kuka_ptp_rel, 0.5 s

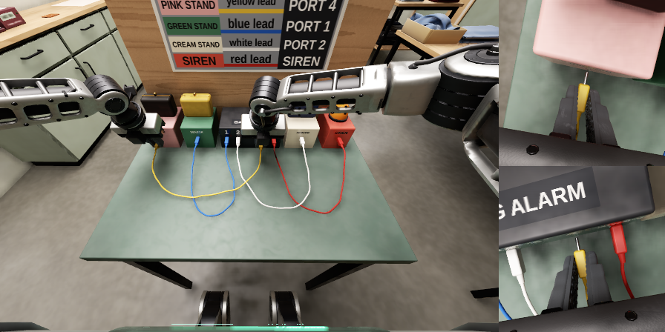R joints 90 16 -106 86 -109 69 -103, 530 -35 56, 35 -1 -94, -1 -100 0, 11. L joints 94 54 -111 95 76 -58 47, 533 287 58, 34 0 -94, -1 -100 0, 11. Torso joints 378. Base. Head 0 50. Camera 117 0 446, 64 0 -77, 0 -100 0

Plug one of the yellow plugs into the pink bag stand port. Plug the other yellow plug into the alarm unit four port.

R: PTP_REL {A1 -0.28, A2 -0.31, A3 0.06, A4 -1.56, A5 0.27, A6 -0.41, A7 -1.20}
R: GRIP(0.0)
L: GRIP(0.5)
